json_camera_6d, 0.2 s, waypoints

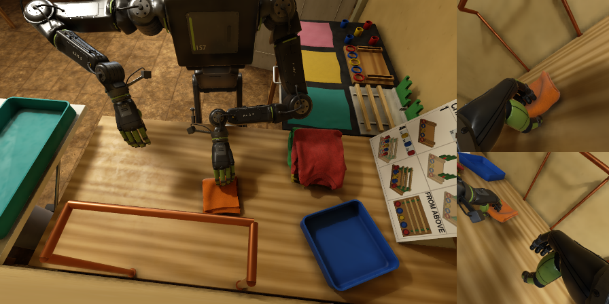R -294 -59 805, 11 56 82, 33 76 -56, 50, tips 15 14 124, 21 79 125, 4 80 125, -13 80 121, -27 82 110. L -33 99 859, 4 81 59, -10 -59 80, 36, tips 15 -22 125, 21 -72 125, 4 -72 125, -13 -73 122, -28 -75 110. Base. Camera 812, 0 -52 -86
{"right": {"position": [-0.294, -0.059, 0.805], "rotation": [0.939, -0.330, 0.100, 0.327, 0.762, -0.559], "gripper": 0.050, "thumb": [0.015, 0.014, 0.124], "index": [0.021, 0.079, 0.125], "middle": [0.004, 0.080, 0.125], "ring": [-0.013, 0.080, 0.121], "little": [-0.027, 0.082, 0.110]}, "left": {"position": [-0.033, 0.099, 0.859], "rotation": [-0.994, 0.091, -0.058, -0.101, -0.585, 0.804], "gripper": 0.036, "thumb": [0.015, -0.022, 0.125], "index": [0.021, -0.072, 0.125], "middle": [0.004, -0.072, 0.125], "ring": [-0.013, -0.073, 0.122], "little": [-0.028, -0.075, 0.110]}, "base": [0.000, 0.000, 0.000]}

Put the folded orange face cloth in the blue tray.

{"right": {"position": [-0.294, -0.059, 0.805], "rotation": [0.939, -0.330, 0.100, 0.327, 0.762, -0.559], "gripper": 0.050, "thumb": [0.015, 0.014, 0.124], "index": [0.021, 0.079, 0.125], "middle": [0.004, 0.080, 0.125], "ring": [-0.013, 0.080, 0.121], "little": [-0.027, 0.082, 0.109]}, "left": {"position": [-0.033, 0.101, 0.860], "rotation": [-0.994, 0.092, -0.058, -0.101, -0.585, 0.805], "gripper": 0.036, "thumb": [0.015, -0.022, 0.125], "index": [0.021, -0.073, 0.125], "middle": [0.004, -0.072, 0.125], "ring": [-0.013, -0.071, 0.122], "little": [-0.028, -0.073, 0.110]}, "base": [0.000, 0.000, 0.000]}
